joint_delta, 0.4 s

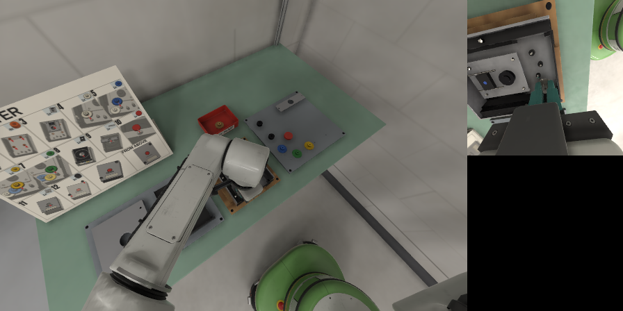R joints -79 76 118 128 -61 -77 35, 585 65 26, 0 0 -100, -100 1 0, 12. Torso joints 513. Base. Head -34 64. Camera 493 160 544, 36 -25 -90, -57 -82 0

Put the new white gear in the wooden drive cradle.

R500498502498502501501496 B500500500
